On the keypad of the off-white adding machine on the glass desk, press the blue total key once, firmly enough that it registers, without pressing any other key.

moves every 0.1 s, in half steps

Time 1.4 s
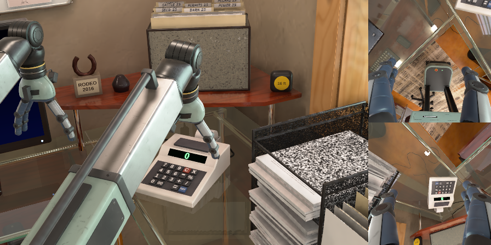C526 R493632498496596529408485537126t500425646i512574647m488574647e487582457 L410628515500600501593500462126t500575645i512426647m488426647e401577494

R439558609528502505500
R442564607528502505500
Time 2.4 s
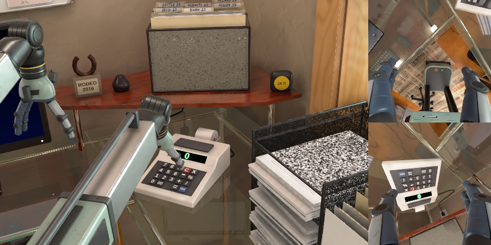C526 R473663538492582556410470532126t500425646i512574647m488574647e472614478 L410628515500600501593500462126t500575645i512426647m488426647e401577494

R493594539
R498572524
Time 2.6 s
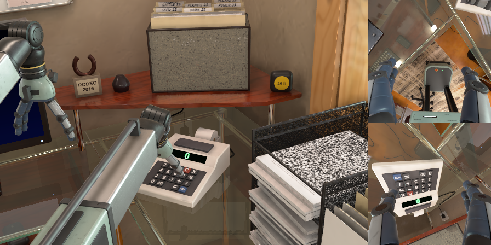C526 R473670541492582557410470531126t500425646i512574647m488574647e472621481 L410628515500600501593500462126t500575645i512426647m488426647e401577494

R500552512
R501534506
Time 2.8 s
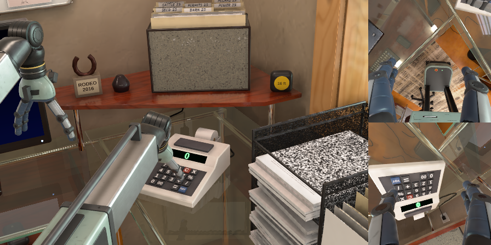C526 R473674542492582557410470531126t500425646i512574647m488574647e472625482 L410628515500600501593500462126t500575645i512426647m488426647e401577494

hold
hold
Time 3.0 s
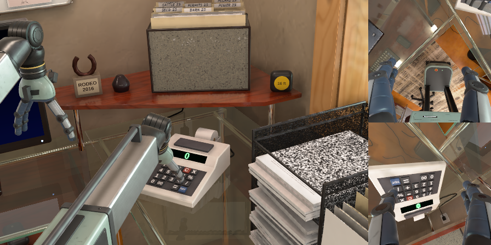C526 R473675542492582557410470531126t500425646i512574647m488574647e472626483 L410628515500600501593500462126t500575645i512426647m488426647e401577494

hold
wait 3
R500512500
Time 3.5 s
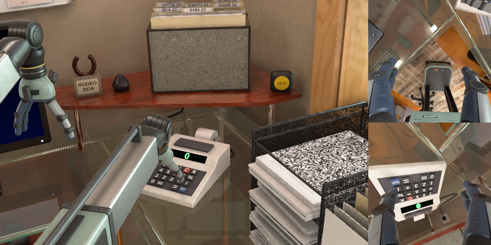C526 R473675542492582557410470531126t500425646i512574647m488574647e472626483 L410628515500600501593500462126t500575645i512426647m488426647e401577494

R500516498
hold
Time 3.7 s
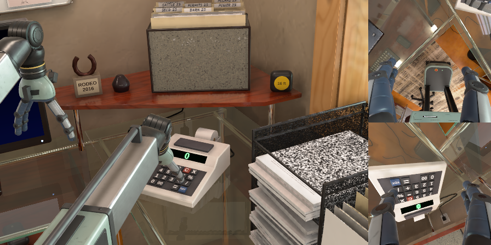C526 R473675542492582557410470531126t500425646i512574647m488574647e472627483 L410628515500600501593500462126t500575645i512426647m488426647e401577494

hold
hold
R500510500
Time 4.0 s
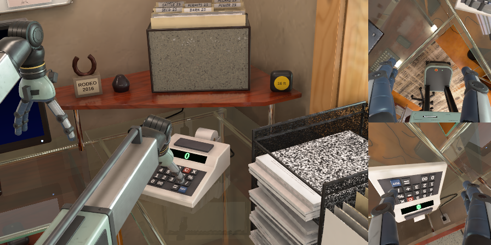C526 R473676542492582557410470531126t500425646i512574647m488574647e472627483 L410628515500600501593500462126t500575645i512426647m488426647e401577494

R500518502
R501528506
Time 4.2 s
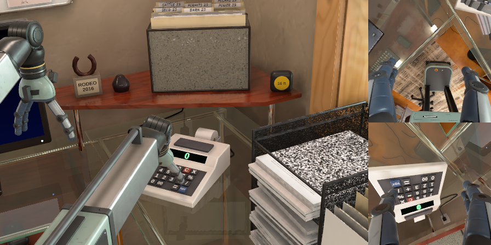C526 R473676542492582557410470531126t500425646i512574647m488574647e472627483 L410628515500600501593500462126t500575645i512426647m488426647e401577494

R501538506
R502542509
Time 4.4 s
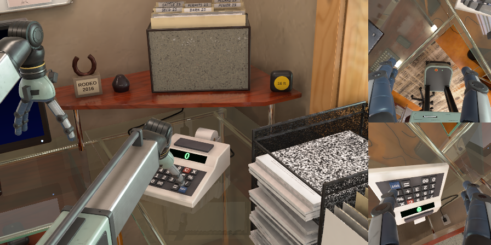C526 R473679543492582557410470531126t500425646i512574647m488574647e472629483 L410628515500600501593500462126t500575645i512426647m488426647e401577494

R503540507
R503538507
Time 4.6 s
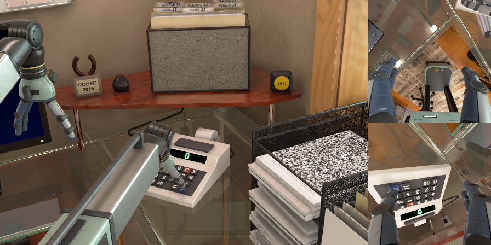C526 R473682544492582557410470531126t500425646i512574647m488574647e472632484 L410628515500600501593500462126t500575645i512426647m488426647e401577494

R503532505
R502526502
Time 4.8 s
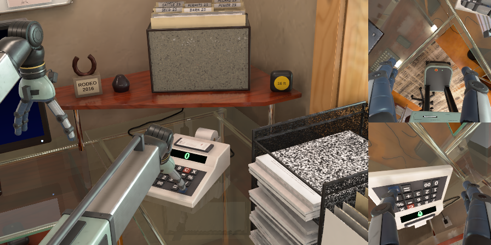C526 R474683544493582557410470531126t500425646i512574647m488574647e472633485 L410628515500600501593500462126t500575645i512426647m488426647e401577494

R502522502
hold
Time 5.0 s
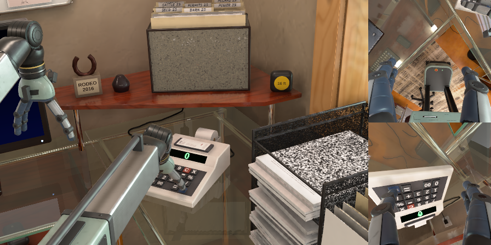C526 R473683544493582557410471531126t500425646i512574647m488574647e472633485 L410628515501600501593500462126t500575645i512426647m488426647e401577494

hold
hold
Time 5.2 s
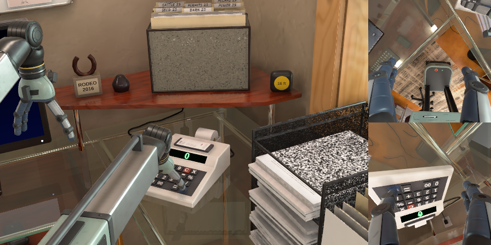C526 R473683544494582557409471531126t500425646i512574647m488574647e472633485 L410628515501600501593500462126t500575645i512426647m488426647e401577494

R500504498501500504500
R499486494
